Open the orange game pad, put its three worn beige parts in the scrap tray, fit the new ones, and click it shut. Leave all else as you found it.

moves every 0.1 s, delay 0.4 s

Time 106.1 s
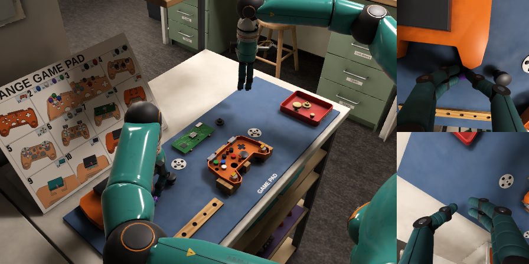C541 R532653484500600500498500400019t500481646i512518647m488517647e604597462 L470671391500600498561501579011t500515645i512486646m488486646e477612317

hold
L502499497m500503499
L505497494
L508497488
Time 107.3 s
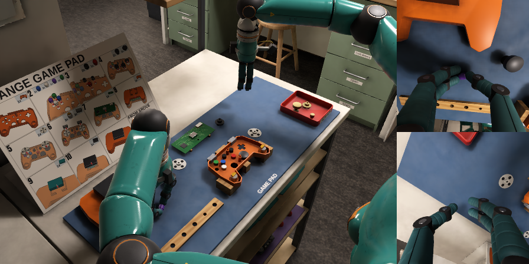C541 R532653484500600500498500400019t500481646i512518647m488517647e604597462 L475671384500600498561501579009t500513645i512488646m488486646e475611311

hold
L500500500t500499500m500501500
Lt500501500i500499500m500499500
Lt500503500i500497500m500498500
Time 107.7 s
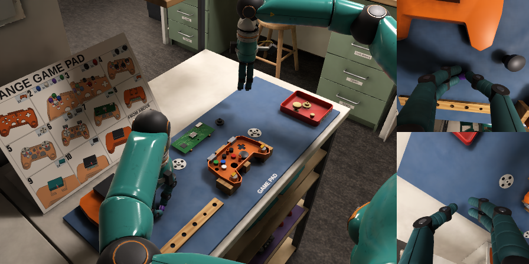C541 R532653484500600500498500400019t500481646i512518647m488517647e604597462 L475672384500600498561501579008t500513645i512489646m488487646e475611310

Lt500503500m500497500
Li500497500
Li500497500m500499500
Lt500501500
Lt500501500
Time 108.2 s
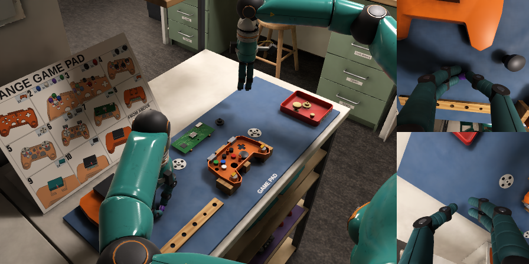C541 R532653484500600500498500400019t500481646i512518647m488517647e604597462 L475671384500600498561501579010t500514645i512488646m488486647e475611310

L500496500
L500492501
L499490500500502500500
L500490500500505500500t500501500i500499500
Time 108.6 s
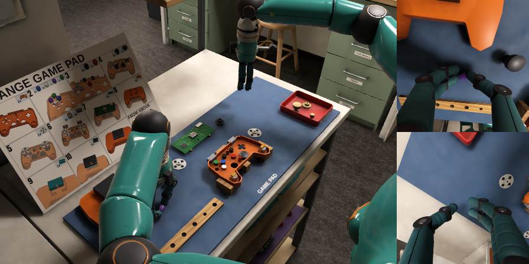C541 R532653484500600500498500400019t500481646i512518647m488517647e604597462 L475672384500600498561501579015t500516645i512485646m488484647e475611310

L500493500500512500500e501493501
L501497500500520500500
L502500500500528500500
L502501501500534500500
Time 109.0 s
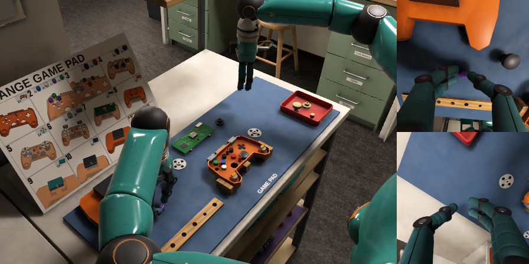C541 R532653484500600500498500400019t500481646i512518647m488517647e604597462 L475669384500600498562501578016t500517645i512484646m488484647e475610310

L503500501500536500500
L503500501500536500500
L502500501500536500500
L502499500500537500500
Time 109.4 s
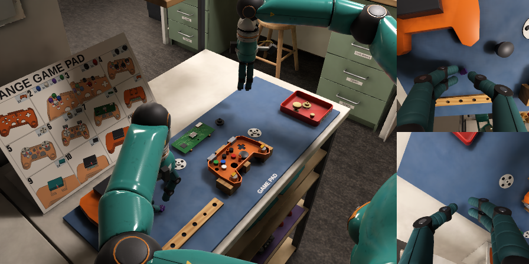C541 R532653484500600500498500400019t500481646i512518647m488517647e604597462 L475667384499600499582502558017t500518645i512484646m488484647e476609310

L503499500500537500500
L502500500500535500500
L502501500500533500500
L502501500500528500500e500497499
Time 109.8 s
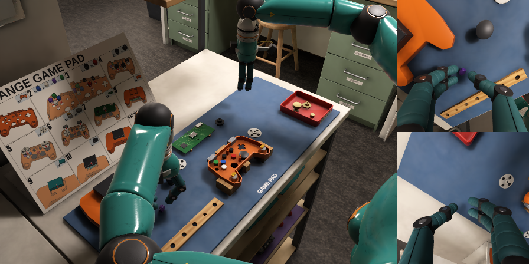C541 R532653484500600500498500400019t500481646i512518647m488517647e604597462 L476667385499600499600501507017t500518645i512484646m488484647e475610310

L501502500500519500500
L501503501500511500500
L500502501500505500500
L500501500
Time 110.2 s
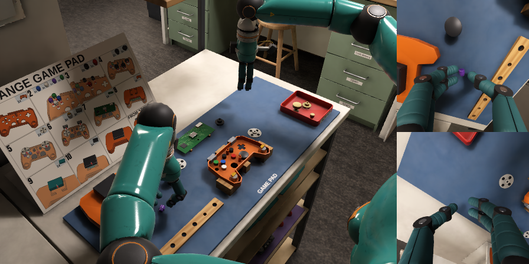C541 R532653484500600500498500400019t500481646i512518647m488517647e604597462 L477667385498600500589502455017t500518645i512484646m488484647e475611310

hold
hold
hold
L499503501
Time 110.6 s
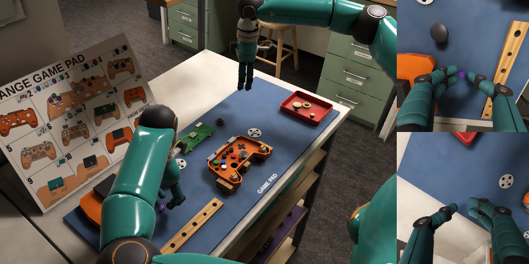C541 R532653484500600500498500400019t500481646i512518647m488517647e604597462 L478668385498600501579502438017t500518645i512484646m488484647e475611310

L499507502
L499508502
L499506501
L499504500
L500503500
L500502500
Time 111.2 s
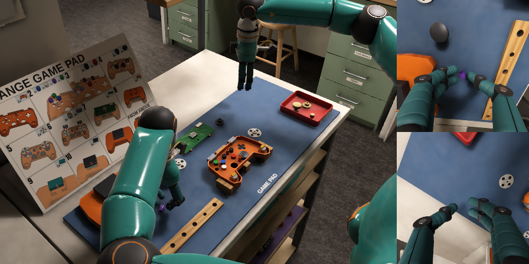C541 R532653484500600500498500400019t500481646i512518647m488517647e604597462 L477669385498600500579502438017t500518645i512484646m488484647e475611310

hold
hold
hold
Lt500496500i500504500m500505500
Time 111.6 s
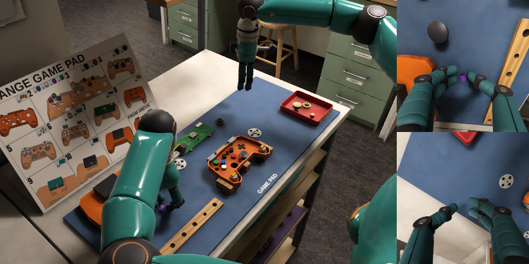C541 R532653484500600500498500400019t500481646i512518647m488517647e604597462 L477671386498600500579502438017t500518645i512484646m488484647e475612311

hold
Lt500496500m500505500
Lt500496500i500504500m500505500
Lt500496500i500504500m500505500
Lt500500501m500501500
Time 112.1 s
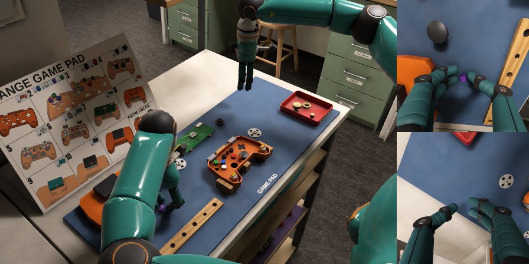C541 R532653484500600500498500400019t500481646i512518647m488517647e604597462 L477672386498600500579502438014t500516645i512485646m488485647e475612311

Lt500501500i500504500
Li500504500
Li500504500
Li500504501
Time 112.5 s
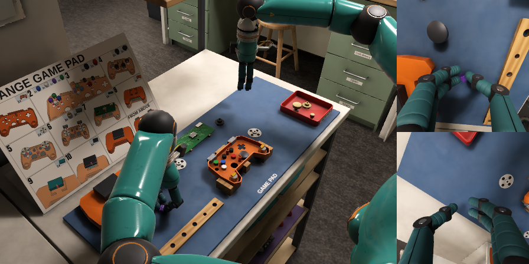C541 R532653484500600500498500400019t500481646i512518647m488517647e604597462 L477672386498600501579502438006t500513646i512489646m488489647e475612311

Lt500496499i500500499m500503499
L500499500t500495498i500501499m500505498
L500498500
L500496500t500496498m500505498
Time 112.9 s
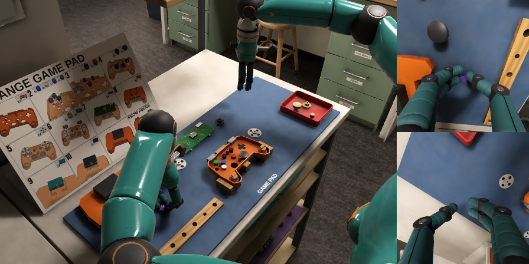C541 R532653484500600500498500400019t500481646i512518647m488517647e604597462 L477672386498600500579502438006t500514646i512493646m488489647e475612311

L500496500t500496499
L500497500
L500498500
hold
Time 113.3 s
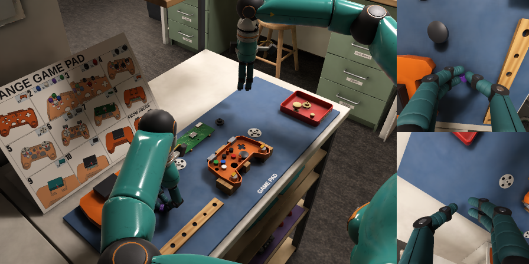C541 R532653484500600500498500400019t500481646i512518647m488517647e604597462 L477671386498600500579502438003t500512645i512494646m488490647e475612311

hold
hold
L500500500503501499500
L499499499507502499500
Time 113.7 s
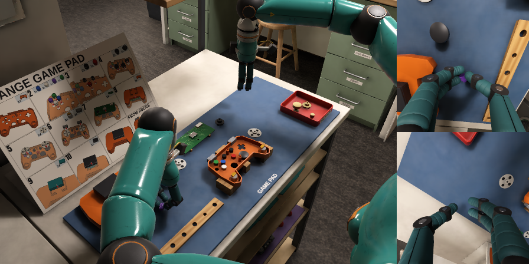C541 R532653484500600500498500400019t500481646i512518647m488517647e604597462 L477670386498600501579502438003t500512645i512495646m488490647e475612311

L499499499511502498500
L499499499515502496500
L499500499517503496500
L498500498518503496500
L498500498518503495500
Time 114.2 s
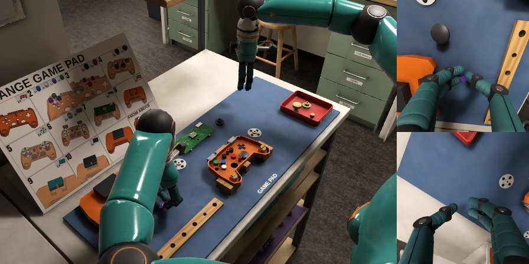C541 R532653484500600500498500400019t500481646i512518647m488517647e604597462 L477670386499600504578503438003t500512645i512495646m488490647e475612308

L498500498517503495500
L498501498517503495500
L498501498518503495500
L497501498518503495500
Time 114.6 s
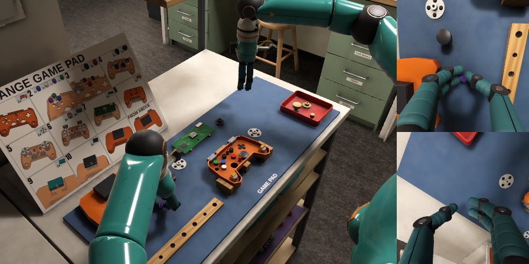C541 R532653484500600500498500400019t500481646i512518647m488517647e604597462 L477669386505596529576515437003t500512645i512495646m488490647e474615294

L498501498517503494500
L498501498517503494500
L498502499517503494500
L498502499517503494500
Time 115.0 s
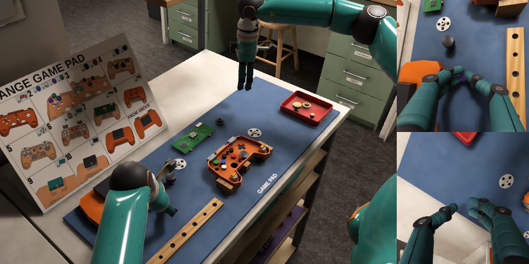C541 R532653484500600500498500400019t500481646i512518647m488517647e604597462 L476669386514584552575526439003t500512645i512495646m488490647e476619280

L499501499517503494500
L500501501514504495500e507538491
L500501501512503496500e511556496
L498502499510501496500e516563499
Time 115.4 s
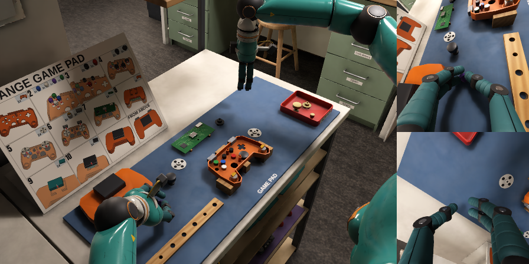C541 R532653484500600500498500400019t500481646i512518647m488517647e604597462 L475669385524566571575534443003t500512645i512495646m488490647e478624271

L497501498510501496500e521568506
L498501499511502496500e528577519
L498503499509501497500e529565524
L498505499e519536517
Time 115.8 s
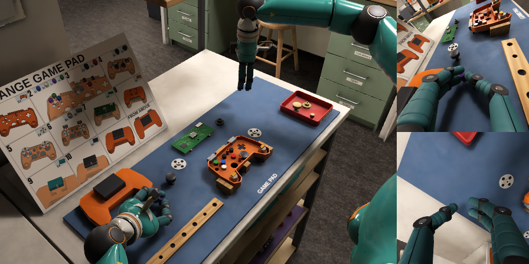C541 R532653484500600500498500400019t500481646i512518647m488517647e604597462 L475669386532548582575540447002t500512645i512495646m488490647e481640267

L499504500e508514508
L500503499e504507504
L500501499e503505502
L500500499
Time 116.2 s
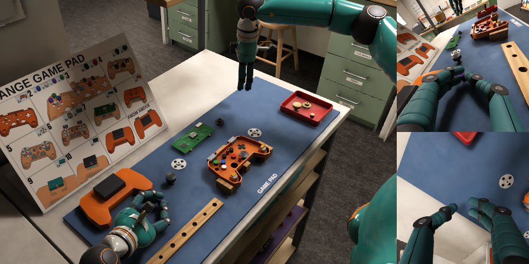C541 R532653484500600500498500400019t500481646i512518647m488517647e604597462 L474670385536533587576543452002t500512645i512495646m488490647e493670273

hold
hold
hold
Lt500499499m500503499
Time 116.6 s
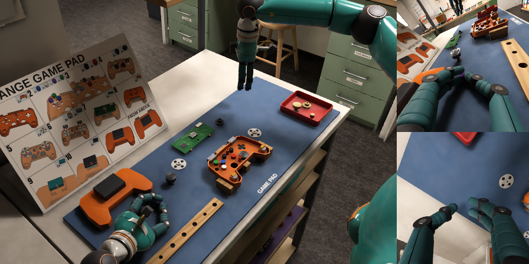C541 R532653484500600500498500400019t500481646i512518647m488517647e604597462 L474671384536533588577544453002t500511645i512495646m488490647e495674275

Lt500501500m500501500
Lt500502500i500498500m500498500
Lt500503500i500497500m500497500
Lt500504500i500495500m500496500
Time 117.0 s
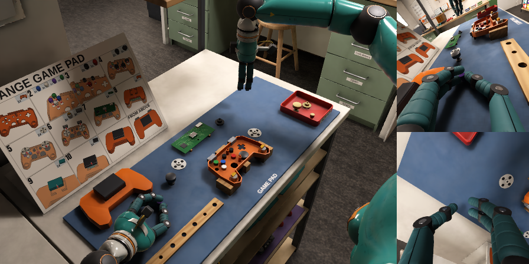C541 R532653484500600500498500400019t500481646i512518647m488517647e604597462 L474671384536533587576544453002t500511645i512495646m488490647e495675275

Li500495500m500496500
Li500493501
hold
Li500496501
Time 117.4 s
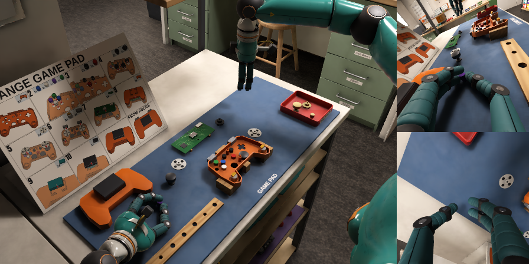C541 R532653484500600500498500400019t500481646i512518647m488517647e604597462 L474671384536533587576544452006t500513645i512493645m488488647e495675275

hold
hold
Li500499500
L500499500
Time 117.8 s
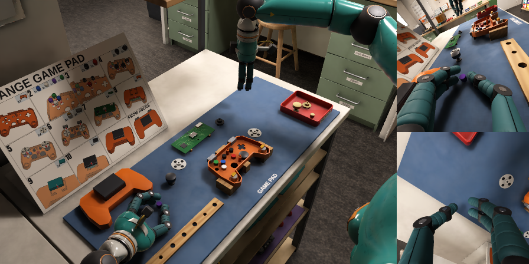C541 R532653484500600500498500400019t500481646i512518647m488517647e604597462 L474671384536533587576544452014t500517645i512487646m488484647e495675275

L499496500
L499493501
L500491501
L500489501
L500487500500499500500
L500488500498495500500
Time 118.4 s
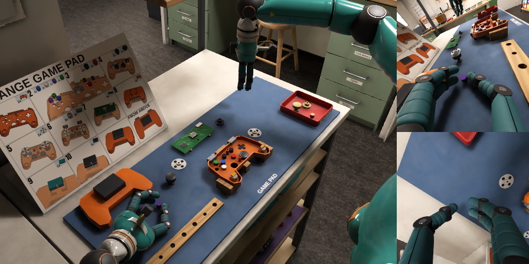C541 R532653484500600500498500400019t500481646i512518647m488517647e604597462 L474670384536533587576544452015t500517645i512485646m488484647e495674276

L501493500494489500500
L502497500490482500500
L503498501487476500500e495482481
L504498501486472499500e494485493
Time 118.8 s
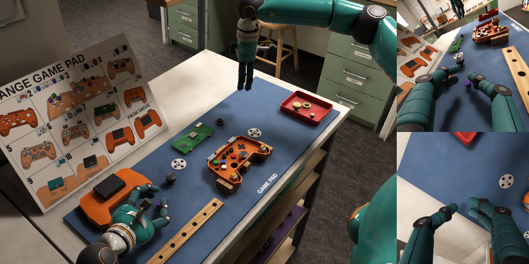C541 R532653484500600500498500400019t500481646i512518647m488517647e604597462 L474665385534533588577543453015t500517645i512485646m488484647e493672276

L504497501485471498500e490487506
L502497501484470496500e485487520
L501496502484469494500
L501497503485468493500
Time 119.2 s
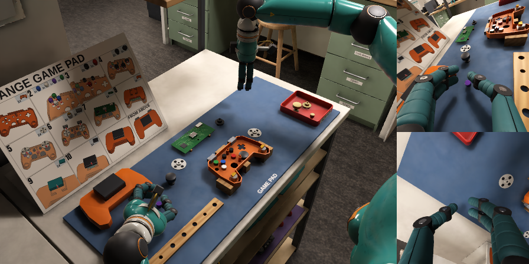C541 R532653484500600500498500400019t500481646i512518647m488517647e604597462 L474664385508548587588537471015t500517645i512485646m488484647e491666269

L500497502485468491500
L501497502485469489500
L501497503485469488500e486470551
L500498503486470487500e486460542
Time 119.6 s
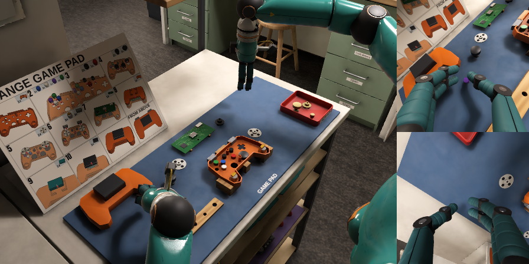C541 R532653484500600500498500400019t500481646i512518647m488517647e604597462 L475663385476567570596529506015t500517645i512485646m488484647e486660277

L499498503488470485500e490460535
L499499503490470484500e494464529
L499498502492470483500e497466525
L499499501493470482500e498470517
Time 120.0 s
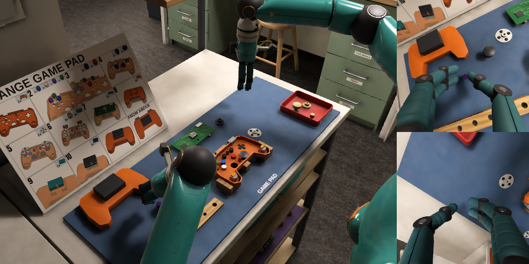C541 R532653484500600500498500400019t500481646i512518647m488517647e604597462 L475662386462585538587519544015t500517645i512485646m488484647e479652299

L499499502495471481500e498471510
L498499501498474482500e498476504
L499499500499480486500e499484500
L499499500500486490500e499488498
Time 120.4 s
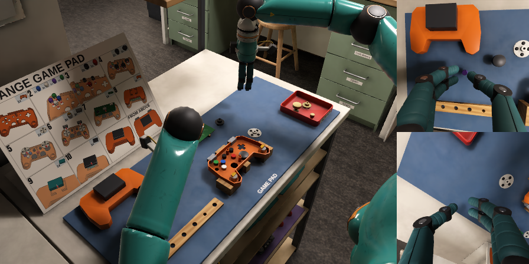C541 R532653484500600500498500400019t500481646i512518647m488517647e604597462 L474662386474596509563510577015t500517645i512485646m488484647e476635312

L499500501501492495500
L499500500501497498500e499495498
L500499500500499499500
R500500500
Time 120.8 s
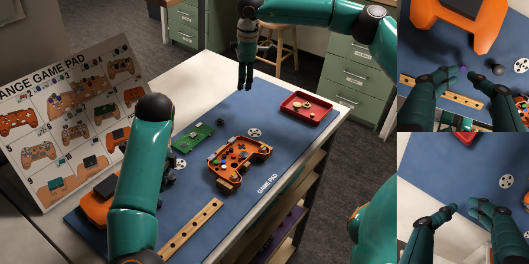C541 R532653484500600500498500400019t500481646i512518647m488517647e604597462 L474662386497600500534502594015t500517645i512485646m488484647e476625314

hold
hold
L500495500t500496500i500505500m500506500e500492499
L500489501500499500500e500484499
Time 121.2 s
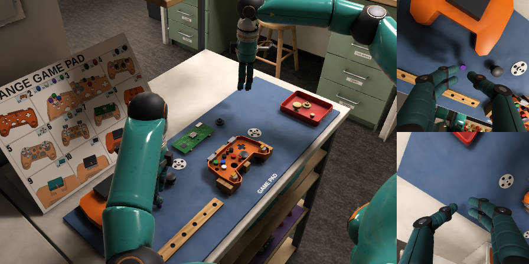C541 R532653484500600500498500400019t500481646i512518647m488517647e604597462 L474662386500600500528500596015t500517645i512485646m488484647e475622314

L500489501500493499500t500496500e500481499
L500494500499485499500t500499500i500501500m500502499e501486499
L500496500499474498500t500496499i500503499m500504499e501491501
L500498501500464497500t500499500i500501500m500502500
L500500500500459496500t500496499i500503499m500504499
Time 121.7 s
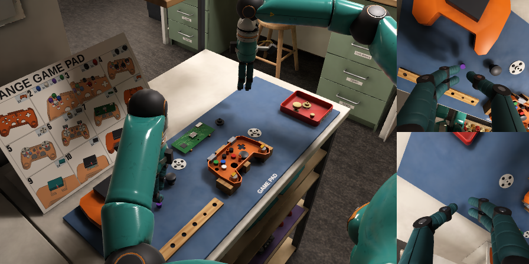C541 R532653484500600500498500400019t500481646i512518647m488517647e604597462 L474659386500600500528500596010t500514645i512487647m488487647e475619314

L500497500500456495500t500500501i500500501m500499500
L499499499501455495500
L499500499502454496500
L500500499502455496500
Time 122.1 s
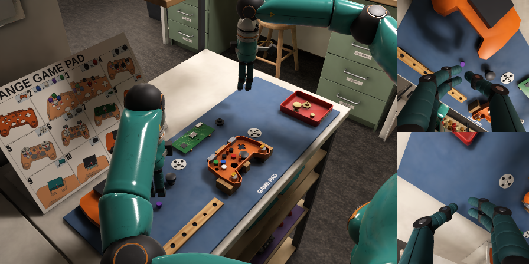C541 R532653484500600500498500400019t500481646i512518647m488517647e603597462 L475657386503600500491501600003t500511645i512490646m488491646e476615314

L500500499503456496500
L500501499503455497500
L500501500503456498500
L500502500503463498500
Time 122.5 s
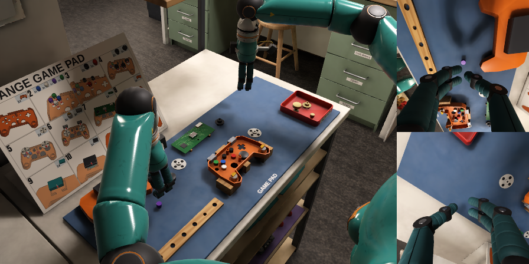C541 R532653484500600500498500400019t500481646i512518647m488517647e604597462 L474657386509599505431502572003t500511646i512490647m488491646e475616310

L501504500503471499500
L500506500502482499500
L500508500501491500500
L500510500
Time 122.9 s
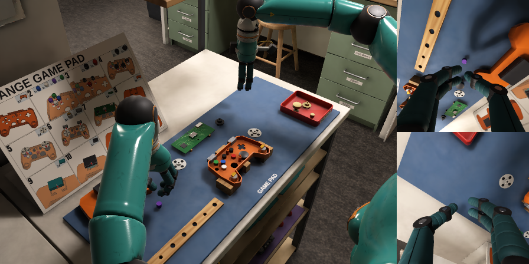C541 R532653484500600500498500400019t500481646i512518647m488517647e604597462 L474657386506599515401504514004t500511646i512490647m488490646e474616305

L500510500
L501507500
hold
L500500500
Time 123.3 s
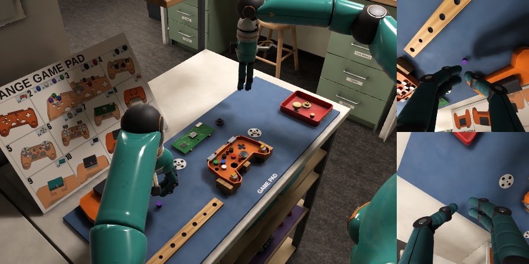C541 R532653484500600500498500400019t500481646i512518647m488517647e604597462 L475659386502598520401505484004t500511646i512490647m488490646e474617302

hold
hold
hold
hold
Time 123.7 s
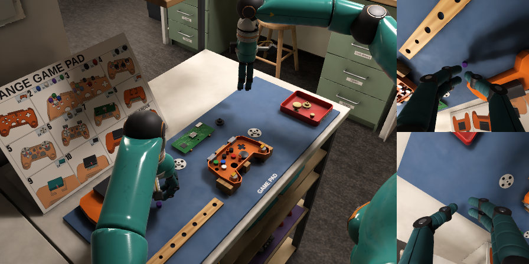C541 R532653484500600500498500400019t500481646i512518647m488517647e604597462 L475662386502598520401505483004t500511646i512490647m488490646e474618301

L499504501
L498509501
L499510500
L499507500
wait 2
L500500500
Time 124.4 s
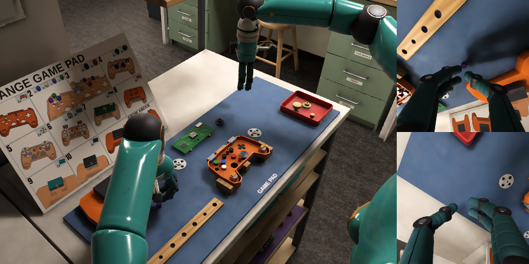C541 R532653484500600500498500400019t500481646i512518647m488517647e604597462 L474665387502598520401505483004t500511646i512490647m488490646e474619301

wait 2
L501503499e500497498
L501505498500500499500
L501505499
L501505500
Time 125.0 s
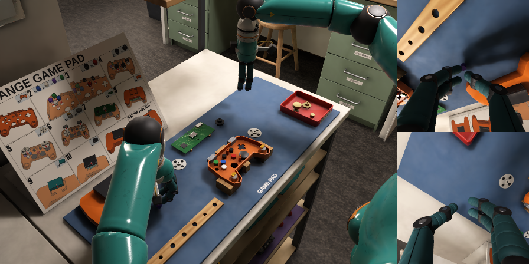C541 R532653484500600500498500400019t500481646i512518647m488517647e604597462 L474666387502598520401505484004t500511646i512490647m488490646e474620301

L501503501
hold
hold
hold
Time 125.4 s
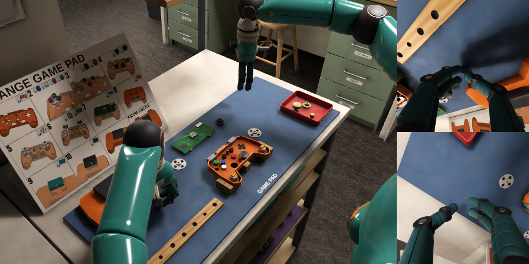C541 R532653484500600500498500400019t500481646i512518647m488517647e604597462 L474668386502598520402506483004t500511646i512490647m488490646e474620300

Lt500494499i500506499m500504500
hold
Lt500495500m500505500
Lt500499499i500501499m500501499
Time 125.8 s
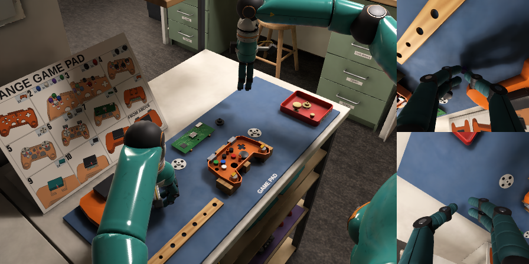C541 R532653484500600500498500400019t500481646i512518647m488517647e604597462 L475668386502598520402506484004t500511646i512490647m488490646e474620301

Lt500498499i500502499m500501499
hold
Li500503499m500501500
L500499500t500498499
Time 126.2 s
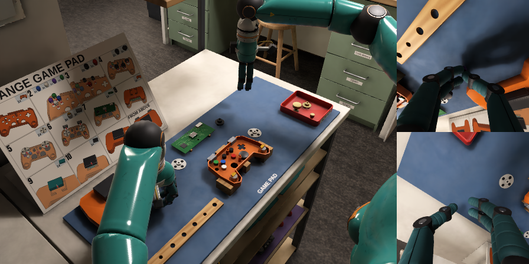C541 R532653484500600500498500400019t500481646i512518647m488517647e604597462 L475668386502598520402506484000t500507646i512494647m488494646e474620301

L500497500
L500495500
L500494500
L500496500
